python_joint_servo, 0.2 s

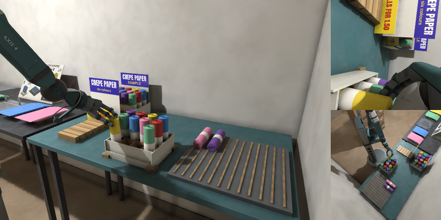R joints 74 6 142 -25 -61, 168 -462 129, -37 -64 -67, 87 -50 0, 35, tips 15 22 124, 21 71 126, 4 71 125. Torso joints 558. Base. Camera -595 -280 432, 83 -46 -32, -48 -88 0
arm.servo_j([1.295, 0.105, 2.474, -0.436, -1.072])
arm.gripper.move(0.035)
arm.move_thumb(0.015, 0.022, 0.124)
arm.move_index(0.021, 0.071, 0.126)
arm.move_middle(0.004, 0.071, 0.125)
torso.move(0.558)
base.move(0.000, 0.000, 0.000)

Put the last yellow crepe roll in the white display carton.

arm.gripper.move(0.033)
arm.move_thumb(0.015, 0.021, 0.124)
arm.move_middle(0.004, 0.072, 0.125)
